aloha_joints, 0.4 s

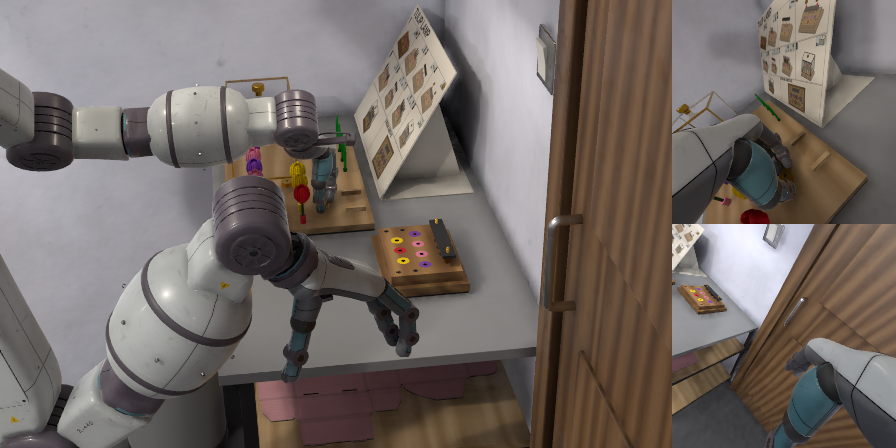R joints 20 0 31 137 15 -112 -22, 469 -377 257, 0 0 -100, 100 0 0, 119, tips 21 -13 152, 30 130 154, 6 130 155. L joints 44 31 -36 78 5 -85 81, 774 380 39, 1 0 -100, -54 -84 -1, 18, tips 22 -38 153, 34 -77 155, 9 -75 155. Torso joints 554. Base. Camera 8 -1395 1068, 36 80 -49, 90 -42 -3
[0.761, 0.540, -0.624, 1.357, 0.088, -1.485, 1.413, 0.15, 0.022, -0.038, 0.153, 0.034, -0.077, 0.155, 0.009, -0.075, 0.155, 0.343, -0.002, 0.540, 2.393, 0.260, -1.957, -0.389, 1.00, 0.021, -0.013, 0.152, 0.030, 0.130, 0.154, 0.006, 0.130, 0.155, 0.554, 0.000, 0.000, 0.000]

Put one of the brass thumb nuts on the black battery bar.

[0.780, 0.545, -0.618, 1.424, 0.103, -1.538, 1.370, 0.00, 0.022, -0.046, 0.151, 0.033, -0.073, 0.154, 0.009, -0.071, 0.153, 0.342, -0.002, 0.541, 2.392, 0.260, -1.957, -0.390, 1.00, 0.021, -0.013, 0.152, 0.030, 0.130, 0.154, 0.006, 0.130, 0.155, 0.554, 0.000, 0.000, 0.000]
